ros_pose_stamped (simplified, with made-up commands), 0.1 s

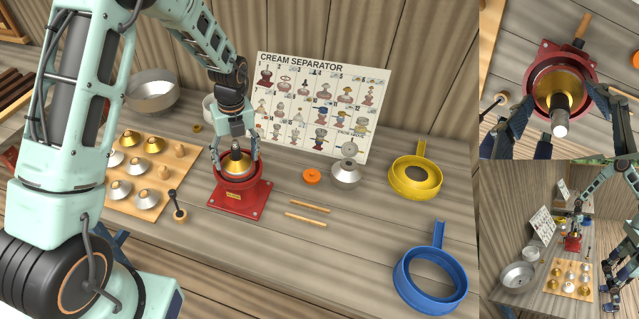R 503 -96 155, 0 1 -100, 50 -87 -1, 92. Base. Camera -82 -286 815, 65 20 -73, 22 -97 -7
pose: {position: {x: 0.5033, y: -0.0959, z: 0.1552}, orientation: {x: -0.966, y: -0.258, z: -0.001, w: 0.006}}
gripper: {position: 0.0919}
base: {forward: 0.0000, left: 0.0000, turn_left: 0.000}

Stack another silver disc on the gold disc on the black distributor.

pose: {position: {x: 0.5033, y: -0.0970, z: 0.1692}, orientation: {x: -0.966, y: -0.258, z: -0.001, w: 0.006}}
